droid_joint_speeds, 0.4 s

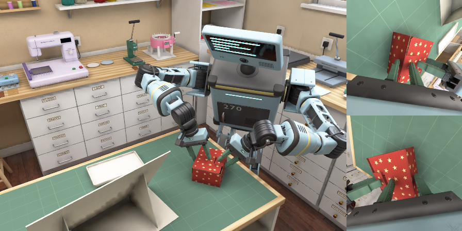R joints 144 35 -110 95 -58 64 50, 540 -101 71, -2 38 -92, 2 -92 -38, 53. L joints 112 26 -69 94 96 -71 -114, 540 -9 76, 2 -62 -79, 2 -79 62, 26. Torso joints 330. Base. Camera 1406 101 798, -80 -30 -51, -35 94 -1

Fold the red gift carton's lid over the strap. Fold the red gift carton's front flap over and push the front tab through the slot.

[0.00, 0.00, 0.00, 0.01, 0.00, 0.00, 0.01, 0.52, -0.02, 0.01, 0.00, 0.01, -0.01, 0.01, -0.01, 0.76, 0.000, 0.000, 0.000, 0.000]
